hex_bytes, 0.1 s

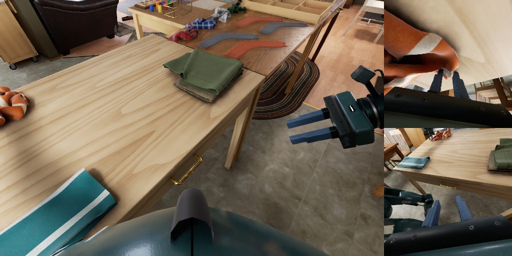R 236 320 279, -80 58 15, 18 0 98, 38. L -765 452 344, -49 87 6, -13 0 -99, 24. Base. Head 0 48. Camera 1271, 0 74 67, 100 0 0

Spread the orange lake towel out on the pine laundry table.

800800800800800800A7C7FE7F77FA80C80C7F8CE9800800800800800
